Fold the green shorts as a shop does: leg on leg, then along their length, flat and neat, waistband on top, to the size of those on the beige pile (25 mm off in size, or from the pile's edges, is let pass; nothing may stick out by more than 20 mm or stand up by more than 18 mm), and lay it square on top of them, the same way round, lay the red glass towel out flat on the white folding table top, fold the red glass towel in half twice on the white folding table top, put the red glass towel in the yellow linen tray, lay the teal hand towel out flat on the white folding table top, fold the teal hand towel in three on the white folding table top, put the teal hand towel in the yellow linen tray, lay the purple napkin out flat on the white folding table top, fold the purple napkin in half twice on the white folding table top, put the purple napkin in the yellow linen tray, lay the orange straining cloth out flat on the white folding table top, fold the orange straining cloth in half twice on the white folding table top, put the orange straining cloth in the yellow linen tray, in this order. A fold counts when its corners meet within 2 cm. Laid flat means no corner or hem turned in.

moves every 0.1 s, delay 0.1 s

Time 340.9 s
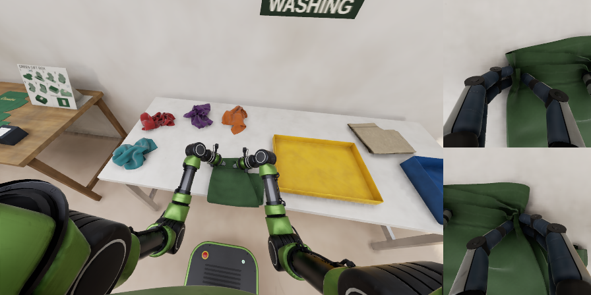C552 R527691364497593537600501507011t500487646i512512647m488516647e552654260 L492691370512593535596499471011t500514646i512486647m488486647e449654273 E508552

Rm500494499 L502501499t500491496i500506498m500506498
Rt500508497i500493498m500494498 Lt500480490i500515493m500515493
Rt500518491i500485493m500487494 Lt500474485i500520490m500521490
Rt500523487i500481491m500483492 Lt500479488i500517492m500517492
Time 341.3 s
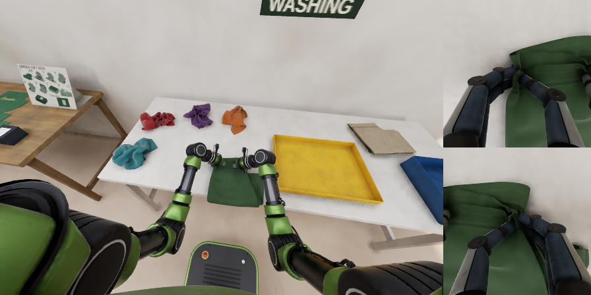C552 R526691364497593537600501507004t500490645i512510647m488512647e552654260 L492691370512593535596499471000t500508644i512490645m488490645e449654273 E508552

Rt500517491i500485493m500486494 L500500499t500486493i500511495m500511495
Rt500510496i500490496m500492497 Lt500492497i500506498m500506498
R500501499t500504499i500495498m500497499 Lt500493498i500505499m500504499
L500501500i500505498
Rt500505498i500494497m500496498 Lt500492497i500507498m500506498
Rt500506498i500493497m500495498 Lt500490495i500508496m500507497
Rt500507497i500492497m500494498 Li500509497m500508497
Rt500508496i500491496m500493497 Lt500489495i500509496
Rt500510496i500490496m500491497 Lt500487494i500510496m500510496
R501496499m500492497 L500496499
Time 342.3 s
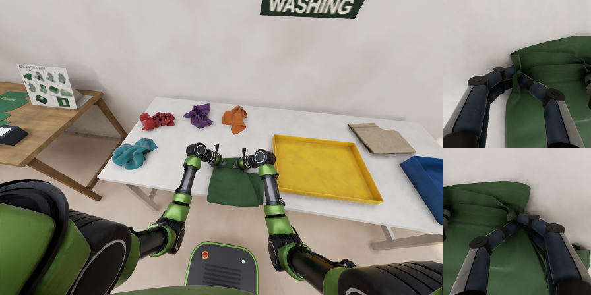C552 R526691364497593537600501507000t500493643i512509646m488511646e552654260 L493691370512593535596498471000t500507644i512490646m488491645e449654273 E508552

R501490498 L499490498t500488494
R500481496502499500500t500509496 L499481496502501500500m500509496
R500474493504498499500t500504498i500494497m500496498 L499473493504503500500t500493497i500506498m500505498
R499470489506496498500t500501500i500496499m500498500 L498469489506505500500t500496499i500503499m500503499
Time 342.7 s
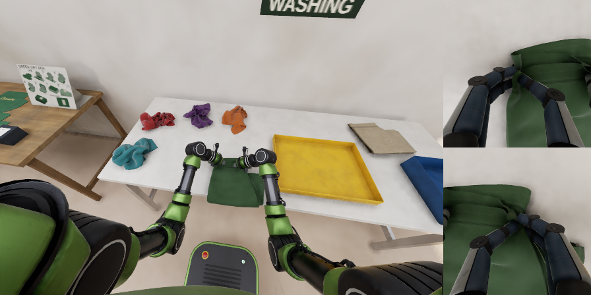C552 R526687363496592538600501508000t500494644i512509646m488511646e552654259 L492687369513592536595499470000t500507644i512490646m488491645e449654272 E508552

R499469487507495498500 L498468488508507500500
R499469486509494498500t500501500i500497499 L497469486509508501500m500503499
R499471484509494498500m500498499 L497471485510508501500
R499475484508494498500 L498475484508507501500t500496499m500503499
